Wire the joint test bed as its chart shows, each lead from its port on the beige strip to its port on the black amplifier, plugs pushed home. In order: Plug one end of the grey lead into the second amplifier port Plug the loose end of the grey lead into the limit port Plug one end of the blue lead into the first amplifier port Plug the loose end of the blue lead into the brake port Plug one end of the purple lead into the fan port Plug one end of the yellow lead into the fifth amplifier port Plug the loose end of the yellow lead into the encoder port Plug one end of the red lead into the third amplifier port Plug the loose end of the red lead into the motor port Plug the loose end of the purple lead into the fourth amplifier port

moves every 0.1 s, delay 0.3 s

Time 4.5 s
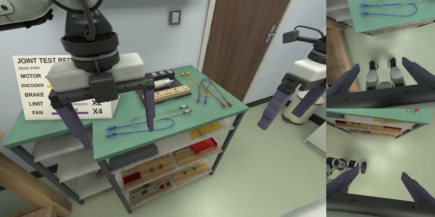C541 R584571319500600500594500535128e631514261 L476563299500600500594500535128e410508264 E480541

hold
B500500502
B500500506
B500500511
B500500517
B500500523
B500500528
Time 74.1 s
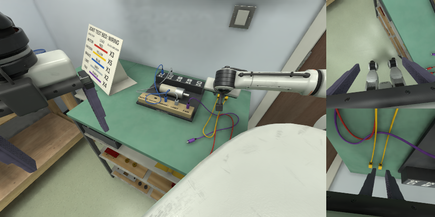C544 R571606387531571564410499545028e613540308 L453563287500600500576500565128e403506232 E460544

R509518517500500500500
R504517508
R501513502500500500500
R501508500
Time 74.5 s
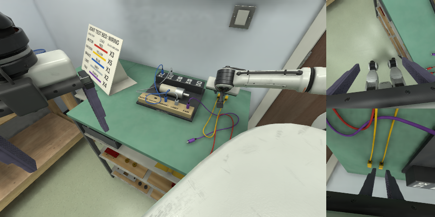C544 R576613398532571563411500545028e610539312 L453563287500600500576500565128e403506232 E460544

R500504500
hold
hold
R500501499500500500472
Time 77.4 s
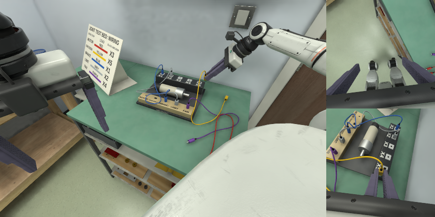C544 R554592403447581527529487595013e609537313 L453563287500600500576500565128e403506232 E460544

R496505510
hold
hold
R500499500
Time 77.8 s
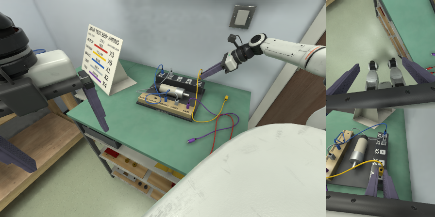C544 R550595410436571530543500590013e606537316 L453563287500600500576500565128e403506232 E460544

hold
R500502500
R500504499499500500500
R501506499
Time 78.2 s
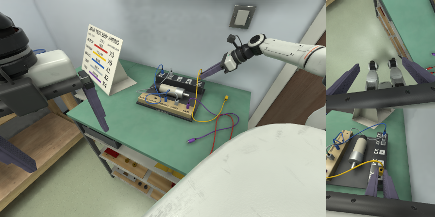C544 R550595410436571531543500590013e606537317 L453563287500600500576500565128e403506232 E460544

R501506500
R500505500
R500505500
R500506500
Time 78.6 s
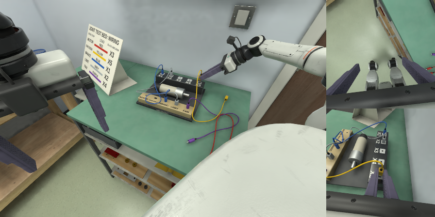C544 R550597410436571530543501590013e605537317 L453563287500600500576500565128e403506232 E460544

R500506500
R500506500500500500500
R500507500
R500508500
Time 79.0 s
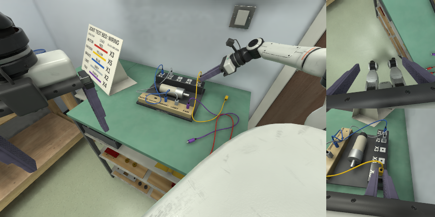C544 R550599410436571530543501590013e605537318 L453563287500600500576500565128e403506233 E460544

R500509500
R500511500
R500512500
R500513500
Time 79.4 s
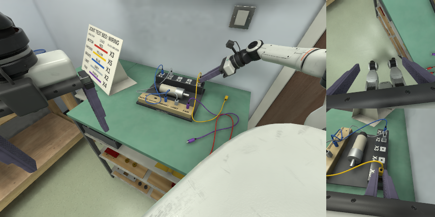C544 R550601411435570531543500590013e605537318 L453563287500600500576500565128e403506233 E460544

R500512500
R500515500
R500502502500500500500
R500502501499500499500
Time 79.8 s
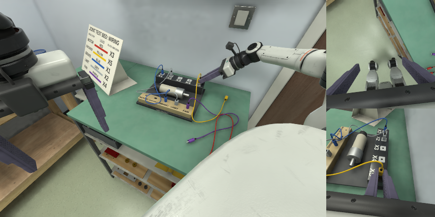C544 R550602411435569531543500590013e604537319 L453563287500600500576500565128e403506233 E460544

hold
R500502501500500499500
hold
hold
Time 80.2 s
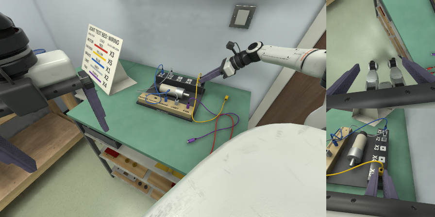C544 R550602410435570530543501590013e605537318 L453562287500600500576500565128e403506233 E460544

R500501500500500500500
hold
hold
hold
R500500500
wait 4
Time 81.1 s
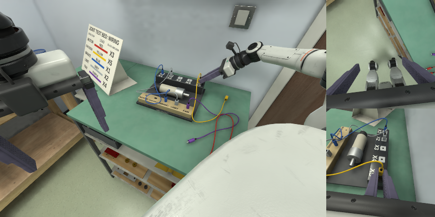C544 R550602410435570530543500590013e605537318 L453562287500600500576500565128e403506232 E460544

R500500500500500500515
R500500500500500500507
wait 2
R503497499
R510489495499500499500
R516480492499500499508
R519473491
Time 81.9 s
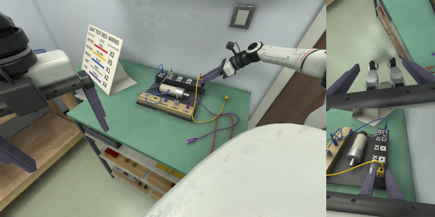C544 R550602410435570530543500590024e605537317 L453563287500600500576500565128e403506232 E460544

R518469491500501500500
R516468492499505500500
R513477492498511500500
R512495491498520501500
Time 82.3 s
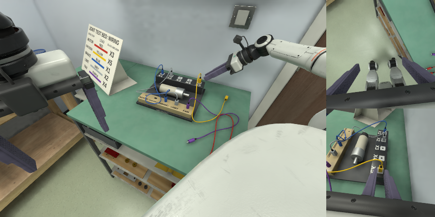C544 R558592407436571530543501590020e610538311 L453563287500600500576500565128e403506232 E460544

R511507490498526501500
R509511490499527501500e516504469
R507512490500525500500e512500474
R507512490500522500500e509496479
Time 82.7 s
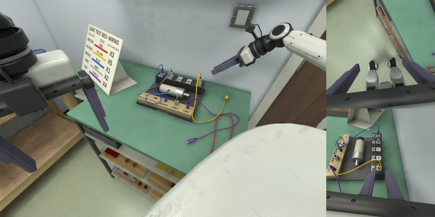C544 R563585404442571540559502581028e616540303 L453563287500600500576500565128e403506232 E460544

R508510491500520500500e506494485
R508508492501519500500e504497488
R507508491501520499500
R507508491502520499500
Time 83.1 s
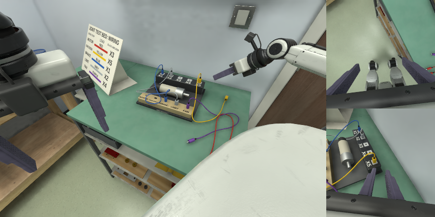C544 R567590399464571560587502549028e623539289 L453562287500600500576500565128e403506232 E460544

R509508490502521499500
R510508489503523499500
R511508489504525498500e497508508
R513507488505528498500
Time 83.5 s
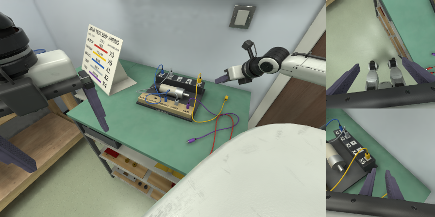C544 R570593395482570569597500525028e624538286 L453563287500600500576500565128e403506232 E460544

R514509488506529498500
R515512489507529499500
R513514492507524500500
R509515498505516500500
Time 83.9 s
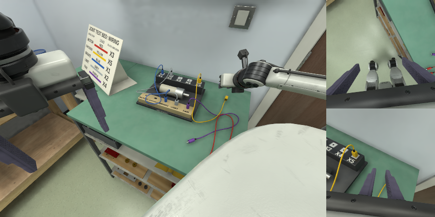C544 R576597389516565574598497481028e621541293 L453563287500600500576500565128e403506232 E460544

R507513501502508499500
R503507501501503500500
hold
hold
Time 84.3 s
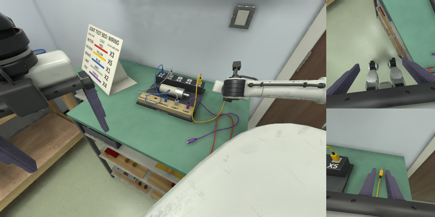C544 R580603386538558572588500453028e616540302 L453563287500600500576500565128e403506232 E460544

R504506507
R508513514
R510519516499499499500
R509522515
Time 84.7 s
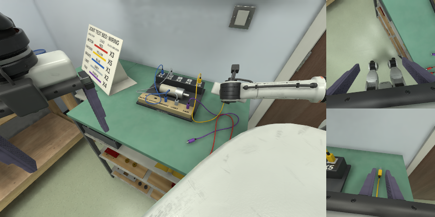C544 R581605387540557571587501451028e615539304 L453563287500600500576500565128e403506232 E460544

R506520509
R502516503
R501512500
R500507500
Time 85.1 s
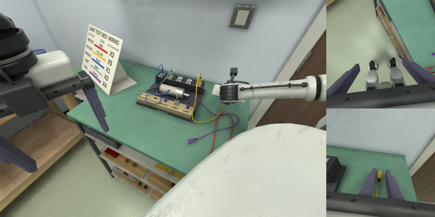C544 R586613394540558571587499451028e612539308 L453563287500600500576500565128e403506232 E460544

hold
R500501500
R500501500500500500472
hold
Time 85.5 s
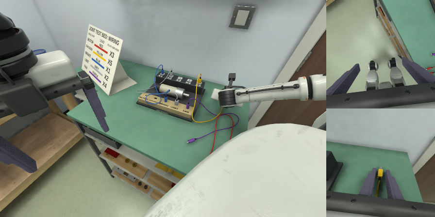C544 R586618394540558571587499452028e611539310 L453563287500600500576500565128e403506232 E460544

hold
hold
hold
hold
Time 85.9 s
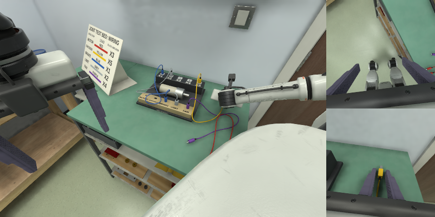C544 R586618394540558571587499452028e611539310 L453563287500600500576500565128e403506232 E460544

hold
hold
R499487500501499500500
R496473500502497498500
R490461499505491494500
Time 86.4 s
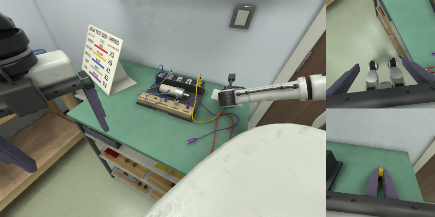C544 R586618394540558571587499452013e611539310 L453563287500600500576500565128e403506232 E460544

R484453500508485489500
R479454499510481485500
R475459499512478482500
R473465499512477479500
